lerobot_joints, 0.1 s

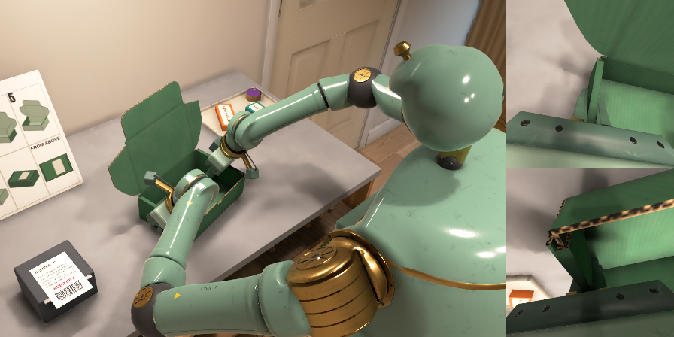R joints 92 7 -119 64 89 -51 -110, 625 -38 24, 42 11 -90, -24 97 0, 9. L joints 53 29 -65 94 49 -96 100, 578 177 29, 57 14 -81, 23 -97 0, 9. Torso joints 361. Base. Camera -131 626 954, 50 -55 -67, -68 -73 8
{"right_j1.pos": 91.8, "right_j2.pos": 7.2, "right_j3.pos": -119.4, "right_j4.pos": 64.1, "right_j5.pos": 89.1, "right_j6.pos": -51.0, "right_j7.pos": -110.0, "right_grip.pos": 8, "left_j1.pos": 53.4, "left_j2.pos": 29.5, "left_j3.pos": -64.9, "left_j4.pos": 94.1, "left_j5.pos": 49.3, "left_j6.pos": -96.2, "left_j7.pos": 100.0, "left_grip.pos": 8, "t1.pos": 361.4, "forward.pos": 0.0, "left.pos": 0.0, "turn_left.pos": 0.0}

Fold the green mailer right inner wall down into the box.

{"right_j1.pos": 90.8, "right_j2.pos": 6.4, "right_j3.pos": -119.5, "right_j4.pos": 62.0, "right_j5.pos": 86.9, "right_j6.pos": -49.0, "right_j7.pos": -110.5, "right_grip.pos": 0, "left_j1.pos": 53.7, "left_j2.pos": 29.2, "left_j3.pos": -64.7, "left_j4.pos": 92.6, "left_j5.pos": 49.3, "left_j6.pos": -95.4, "left_j7.pos": 99.3, "left_grip.pos": 0, "t1.pos": 361.2, "forward.pos": 0.2, "left.pos": 0.0, "turn_left.pos": 0.0}
